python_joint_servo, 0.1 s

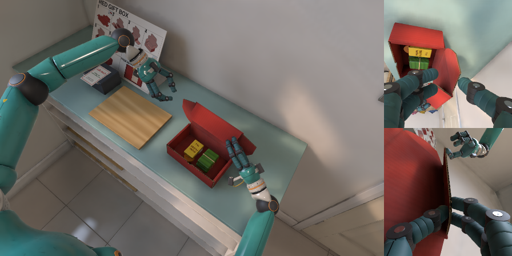R joints 53 22 -1 68 129 -58 -132, 643 -81 991, 35 87 35, -71 0 71, 0, tips 0 -6 144, 12 9 146, -12 7 146. L joints 96 65 -58 66 118 -73 -150, 653 203 1029, 21 -61 -76, 97 19 12, 25, tips 0 22 146, 12 -21 146, -12 -21 147. Torso joints 431. Base. Camera 216 -170 1645, 49 29 -82, 59 -80 7
right.servo_j([0.918, 0.376, -0.012, 1.189, 2.247, -1.020, -2.299])
right.gripper.move(0.000)
right.move_thumb(0.000, -0.006, 0.144)
right.move_index(0.012, 0.009, 0.146)
right.move_middle(-0.012, 0.007, 0.146)
left.servo_j([1.679, 1.129, -1.021, 1.156, 2.067, -1.270, -2.620])
left.gripper.move(0.025)
left.move_thumb(0.000, 0.022, 0.146)
left.move_index(0.012, -0.021, 0.146)
left.move_middle(-0.012, -0.021, 0.147)
torso.move(0.431)
base.move(0.000, 0.000, 0.000)

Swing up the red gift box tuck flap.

right.servo_j([0.861, 0.514, -0.149, 1.417, 2.195, -0.769, -1.860])
right.move_thumb(0.000, -0.004, 0.143)
right.move_index(0.012, 0.008, 0.145)
right.move_middle(-0.012, 0.005, 0.145)
left.servo_j([1.677, 1.127, -1.021, 1.154, 2.067, -1.269, -2.622])
left.gripper.move(0.026)
left.move_thumb(0.000, 0.023, 0.146)
left.move_index(0.012, -0.021, 0.147)
